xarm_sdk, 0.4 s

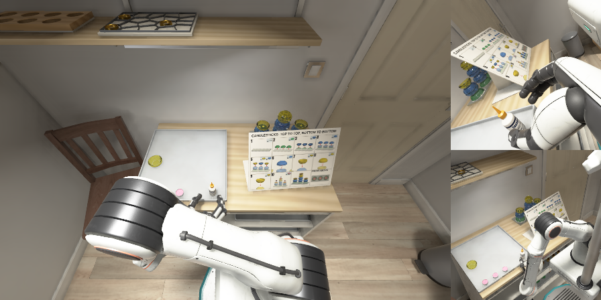R 352 228 86, 92 -16 -36, -18 -98 0, 65, tips 22 23 177, 34 109 178, 9 109 178, -14 57 93, -31 55 84. Base. Head 0 50. Camera 17 159 828, 64 0 -77, 0 -100 0
arm.set_servo_cartesian([351.6, 228.4, 85.8, 179.8, -68.8, -9.9])
arm.set_gripper_position(404)
arm.move_thumb(21.6, 23.2, 176.7)
arm.move_index(33.8, 109.4, 178.0)
arm.move_middle(8.8, 109.2, 177.6)
arm.move_ring(-14.0, 57.2, 93.4)
arm.move_little(-30.6, 55.4, 84.2)
base.move(0.0, 0.0, 0.0)
head.move(-0.1, 50.5)

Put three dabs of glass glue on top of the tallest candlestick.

arm.set_servo_cartesian([355.4, 228.2, 83.9, 179.8, -68.8, -10.0])
arm.set_gripper_position(403)
arm.move_thumb(21.8, 23.2, 176.7)
arm.move_index(33.8, 109.3, 177.3)
arm.move_middle(8.8, 109.2, 177.7)
arm.move_ring(-14.1, 57.9, 93.9)
arm.move_little(-30.5, 55.6, 84.0)
base.move(0.1, 0.0, 0.0)
